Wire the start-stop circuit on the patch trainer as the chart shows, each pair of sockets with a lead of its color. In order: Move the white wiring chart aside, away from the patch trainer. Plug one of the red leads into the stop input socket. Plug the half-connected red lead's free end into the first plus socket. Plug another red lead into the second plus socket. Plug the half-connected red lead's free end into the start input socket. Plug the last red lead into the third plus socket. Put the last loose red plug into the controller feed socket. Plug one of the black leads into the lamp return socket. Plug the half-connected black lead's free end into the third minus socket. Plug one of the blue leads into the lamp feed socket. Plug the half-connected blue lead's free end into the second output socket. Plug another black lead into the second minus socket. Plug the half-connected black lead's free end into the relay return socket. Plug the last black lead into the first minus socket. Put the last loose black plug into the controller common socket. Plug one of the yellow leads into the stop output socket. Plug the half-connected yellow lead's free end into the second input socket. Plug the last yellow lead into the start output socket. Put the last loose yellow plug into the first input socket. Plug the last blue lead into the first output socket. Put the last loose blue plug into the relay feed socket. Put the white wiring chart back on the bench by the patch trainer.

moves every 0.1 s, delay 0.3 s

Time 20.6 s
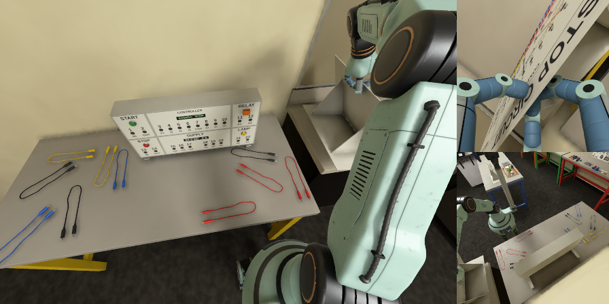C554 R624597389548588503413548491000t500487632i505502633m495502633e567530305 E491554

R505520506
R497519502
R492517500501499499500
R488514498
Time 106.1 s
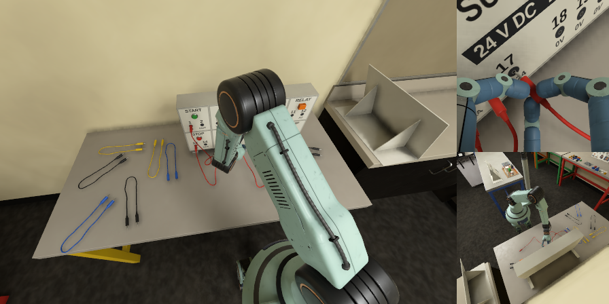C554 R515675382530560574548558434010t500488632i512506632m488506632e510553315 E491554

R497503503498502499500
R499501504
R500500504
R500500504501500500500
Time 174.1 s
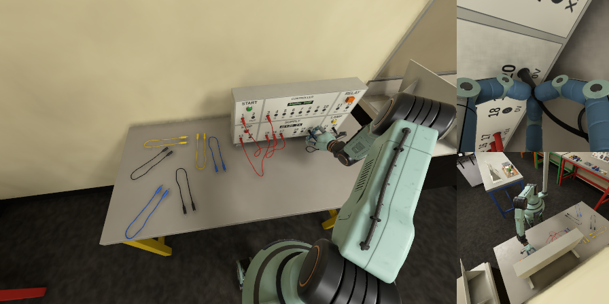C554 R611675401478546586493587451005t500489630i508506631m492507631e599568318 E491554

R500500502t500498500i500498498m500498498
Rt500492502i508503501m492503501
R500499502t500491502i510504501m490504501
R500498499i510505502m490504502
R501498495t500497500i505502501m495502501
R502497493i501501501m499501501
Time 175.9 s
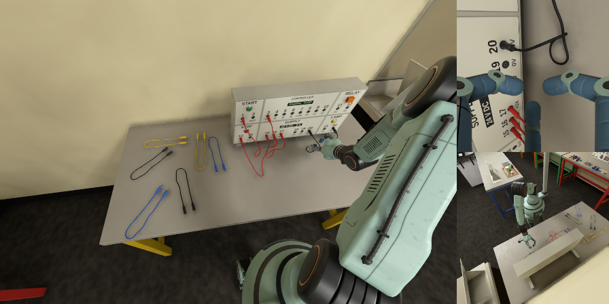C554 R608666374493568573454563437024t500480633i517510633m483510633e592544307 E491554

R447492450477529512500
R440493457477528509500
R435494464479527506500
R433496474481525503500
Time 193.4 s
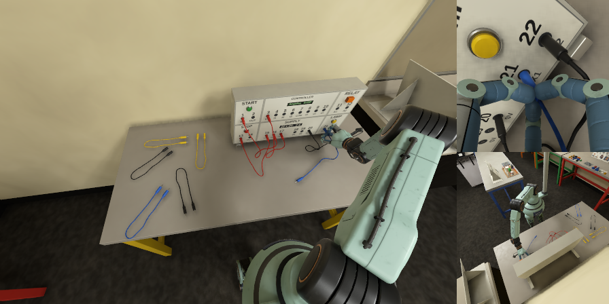C554 R634675405488548587506588452003t500494629i509506631m490506631e607574315 E491554

R499500505t500505497i487492490m513492490
R499500503
R499500503t500506496i486491489m515491489
hold
Rt500507496i484491488m516490488
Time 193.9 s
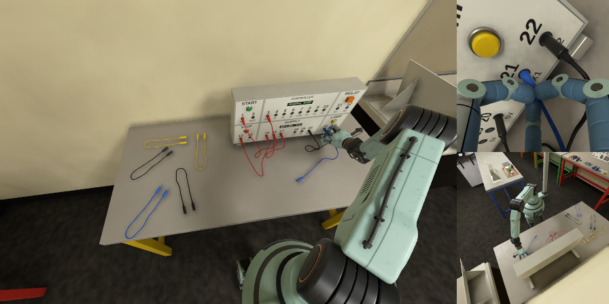C554 R634675405488548587506588452003t500494629i509506631m490506631e606574315 E491554

Rt500508495i484490487m516490487
hold
R499500502t500503498i489494491m511493491
R500500501t500493501i500500497m501499497
Rt500487504i507504500m493504500
R500499500t500486504i509506501m492505501
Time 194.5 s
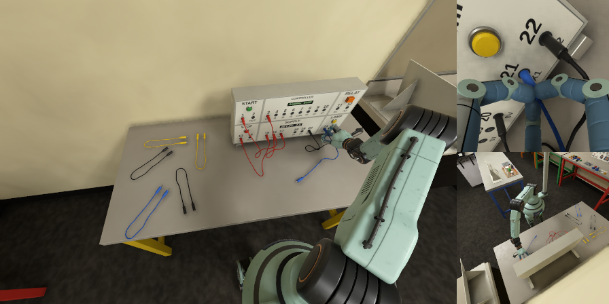C554 R634675404488548587506588452002t500494629i509505632m490506632e607574315 E491554

R500499497i509506502m491506502
R501499495t500497500i507505502m496502501
R501497493i505504501
R502495491m501499500
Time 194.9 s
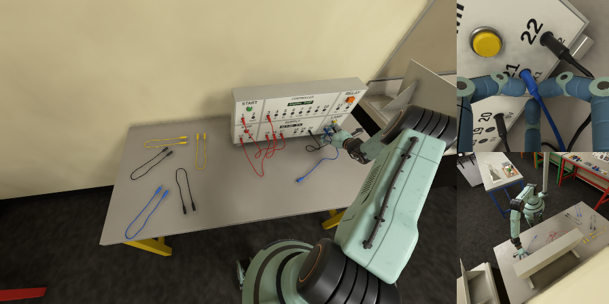C554 R634675404488548587506588452019t500481633i515508632m485509632e607574314 E491554

R502492489i502502501
R502489487500499500500
R502488483500495499500i499500500
R501488479499489498500i497498499
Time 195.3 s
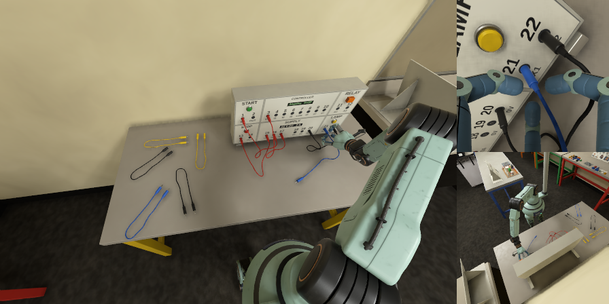C554 R634674401488548587506588452026t500480632i520512633m482510633e607572313 E491554

R496488473498482496500
R492486466497474494500
R486486463496468492500i499499500
R480487463496464491500
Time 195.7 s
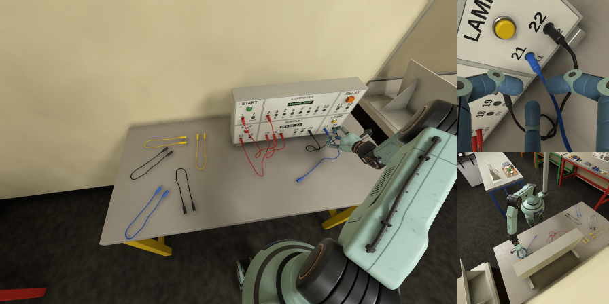C554 R634669392479549585514587453025t500480632i519512633m483510632e610566309 E491554

R476489467495463491500
R474492471495463491500
R471494474495462491500
R470497475495462491500
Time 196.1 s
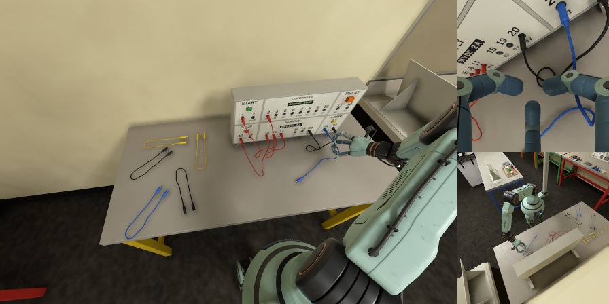C554 R626663377450557565545581463024t500480632i518510633m483510632e613561303 E491554

R468501477495462491500
R467504478495462490500
R466509479495462490500
R467514479495464491500
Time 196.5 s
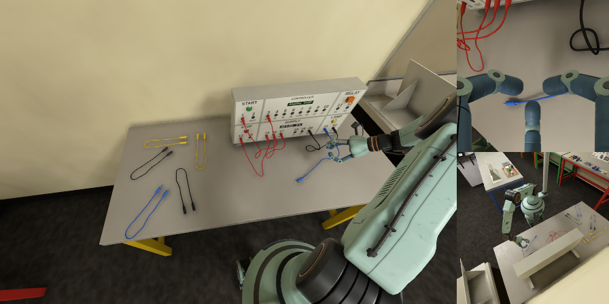C554 R614661364433569528569571490024t500480632i517510633m483510632e609558304 E491554

R469521480496466492500
R474524483496470493500
R481523488497478494500
R487519492498485496500
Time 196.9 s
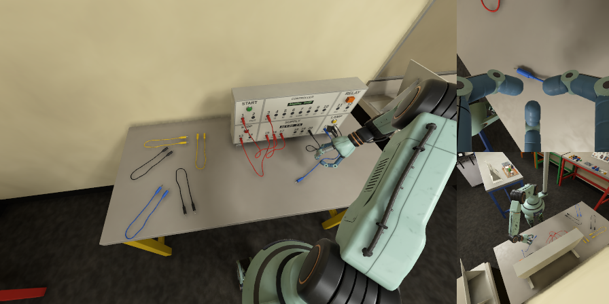C554 R600666353439579488575561525024t500480632i517510633m483510632e599556312 E491554

R494512496499492498500
hold
R500500500
hold
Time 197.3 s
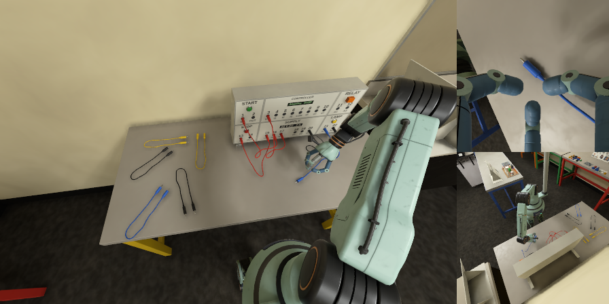C554 R593675348452582469569558544024t500480632i517510633m483510632e591559318 E491554

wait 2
R494509494500501500500
R489518488
R489521488500502500500
R491520491
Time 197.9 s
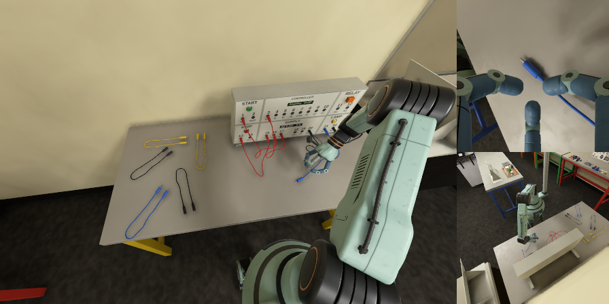C554 R593676348452582468568557545024t500480632i517510633m483510632e591560319 E491554

R494517494500502500500
R497515496
R499512498
R499509500
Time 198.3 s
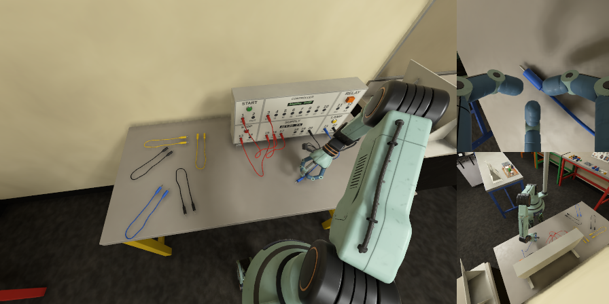C554 R588684344451582469569558543024t500480632i517510633m483510632e591562320 E491554

R497505499
R496503497
R496504497m500501500
R497505498
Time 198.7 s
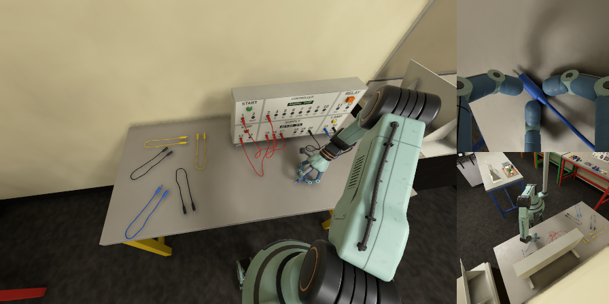C554 R587689343451582470570558542023t500480632i517510632m483509632e591565321 E491554

Rm500502501
hold
Ri500503502m499503502
Rm499504502
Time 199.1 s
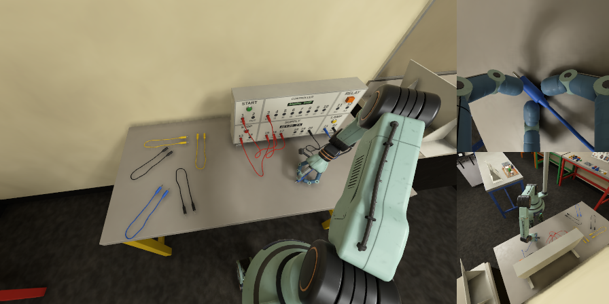C554 R587689342452582471570557543022t500480632i517508632m483508631e591565321 E491554

hold
R498504499499501501500i500503502
R498504499499502501500t500505500i496500501m504501501
Ri496499500m504499500
R498504498t500505500i495499500m504499500
Rt500504500i495499500m504499500
Rt500504500i496499500m504499501
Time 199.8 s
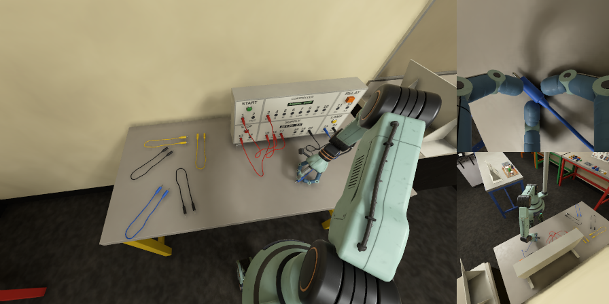C554 R587689342451583471571556542022t500481632i517508633m483509632e591565321 E491554

Rt500499500i495499500m504499501
Rt500500499i499500499m501501499
Rt500502498i496499497m504500497
Rm504500497
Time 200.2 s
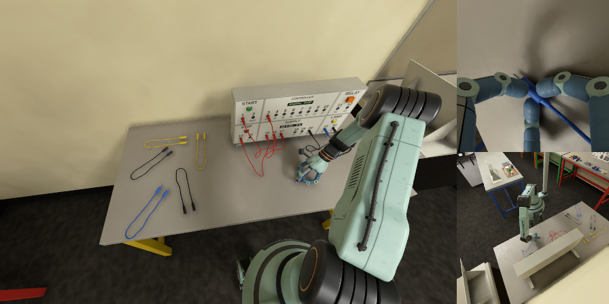C554 R586689342451582471571557541011t500486632i512506633m487506632e591565321 E491554

R499501499
R500500500t500502500
R500497500t500501500
R501494500i495499497m505500497
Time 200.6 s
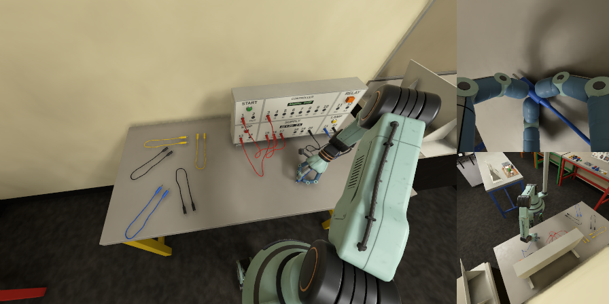C554 R586690342451582471571557541010t500487631i512505632m487505632e591565321 E491554

R502491501
R503489501
R503487501t500500501
R503487502
